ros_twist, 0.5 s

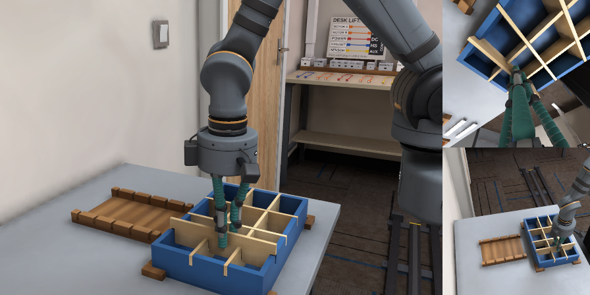R 425 238 67, 1 0 -100, 0 -100 0, 11. Base. Camera 172 799 447, 40 -86 -32, -90 -43 0

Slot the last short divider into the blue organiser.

twist: {linear: {x: 0.000, y: -0.002, z: -0.031}, angular: {x: 0.00, y: 0.00, z: 0.00}}
gripper: {position: 0.001}
cmd_vel: {linear: {x: 0.000, y: 0.000}, angular: {z: 0.000}}
